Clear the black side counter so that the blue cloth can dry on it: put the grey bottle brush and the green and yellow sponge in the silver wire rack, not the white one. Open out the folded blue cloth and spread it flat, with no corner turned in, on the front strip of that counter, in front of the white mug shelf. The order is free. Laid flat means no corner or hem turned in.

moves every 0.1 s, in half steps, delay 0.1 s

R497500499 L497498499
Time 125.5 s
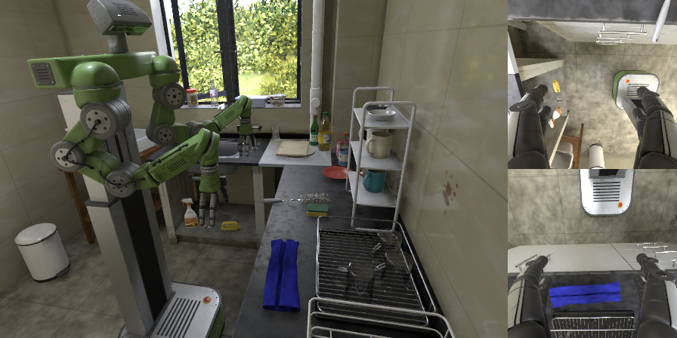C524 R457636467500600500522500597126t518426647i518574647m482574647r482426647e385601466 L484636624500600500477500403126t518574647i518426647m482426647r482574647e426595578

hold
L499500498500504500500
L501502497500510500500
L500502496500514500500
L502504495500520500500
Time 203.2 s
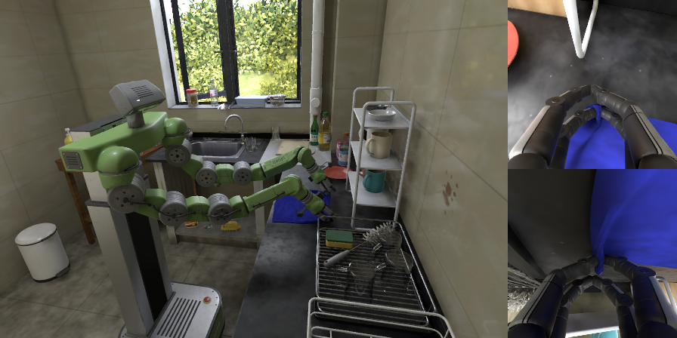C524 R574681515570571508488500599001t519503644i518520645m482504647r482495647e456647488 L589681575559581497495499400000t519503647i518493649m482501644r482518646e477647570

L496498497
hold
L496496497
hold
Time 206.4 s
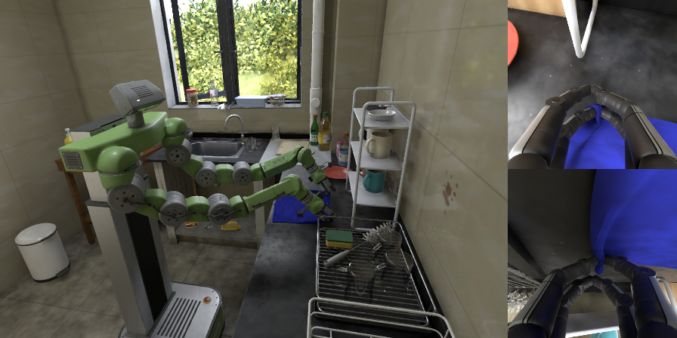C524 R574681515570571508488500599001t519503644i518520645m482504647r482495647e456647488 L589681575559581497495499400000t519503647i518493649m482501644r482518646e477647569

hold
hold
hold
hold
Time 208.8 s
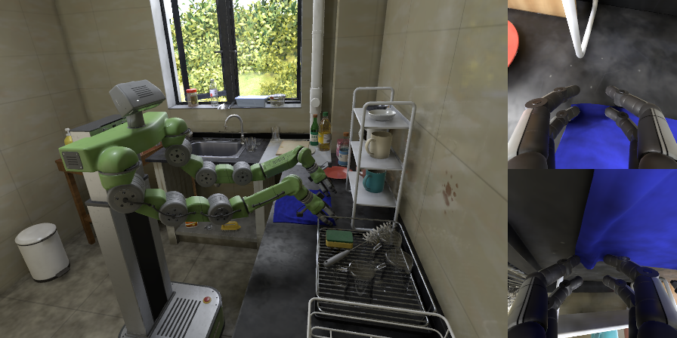C524 R574681515570571508488500599036t519473646i518525646m482525646r482475646e456647488 L589681575559581497495499400040t519528647i518472647m482471647r482530646e477647569

Rt500495500i500506501
Rt500504500i500495499m500494499r500506499 L501500502m500499500
R496500500t500515497i500482495m500483495r500517495e503494501 L503500505m500502500e509502505
R494500501t500524493i500469488m500471489r500529488 L503498507m500503501
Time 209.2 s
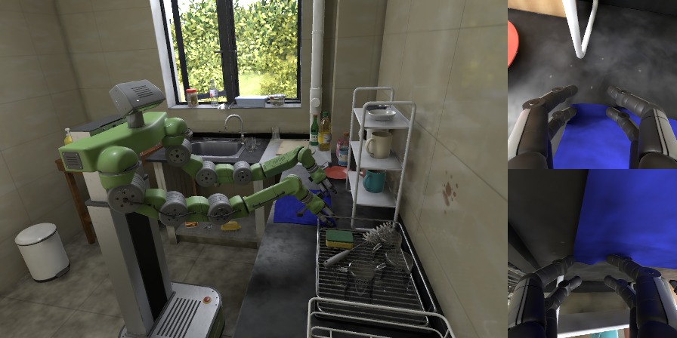C524 R574681515570571508488500599041t519469646i518526646m482524646r482477646e456647488 L589681575559581497495499400043t519530646i518470647m482467646r482530646e477647570

Rt500522493i500471488m500473489r500527488 L502498508
R495498498t500510498i500487496m500488497r500512497 L503498510
R495496498t500502501i500498501m500497501r500503501 L502500508m500501500r500499500
Rt500500501i500500502m500500502r500500502 L502498508
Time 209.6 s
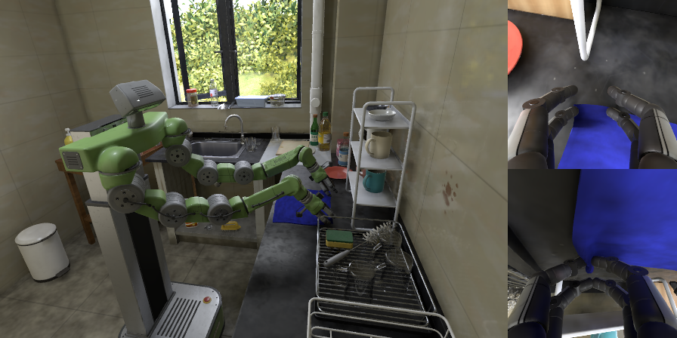C524 R573681515570571508488500599003t519487643i518506641m482506641r482494641e456647488 L590681577559581497495499400043t519530646i518470647m482471647r482531646e478647571

R496498500t500499502i500501503m500502502r500499502 L503498507m500499500
R494498501t500499502i500503503m500503502r500497502 L504500509
R493498499t500499501i500503502m500503502r500497502 L503500507r500498500
Rt500499501 L502498508
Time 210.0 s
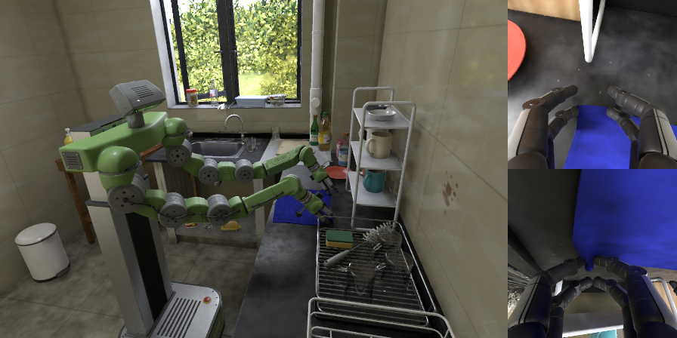C524 R573681515570571508488500599008t519485645i518509644m482509644r482492644e455648488 L592681579558581496495499400043t519530646i518470647m482471647r482531646e479645572

R495496498i500502501r500498502 L502494508
R493474499t500499501m500502501r500498501 L500478504
R488448499i500501501 L494458501502496499500
R472422493 L480432501502494499500r500500501
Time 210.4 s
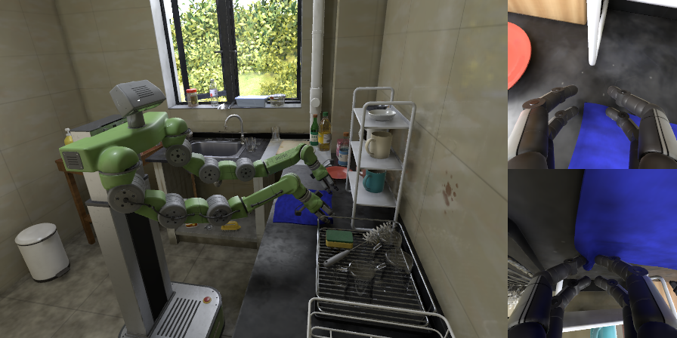C524 R572677515570571508488500599011t519484646i518511645m482511645r482489646e455648488 L592679581558581497495499400043t519530646i518470647m482471647r482529647e480643573

R452412483t500498500i500506501m500506501r500493501 L464418504500492500500r500501500
R430422469t500493500i500511501m500512501r500488501 L444422509500492500500
R415440461t500490501i500514501m500514501r500486501 L426436513500492500500
R409452457t500492500i500510500 L417450517500492500500
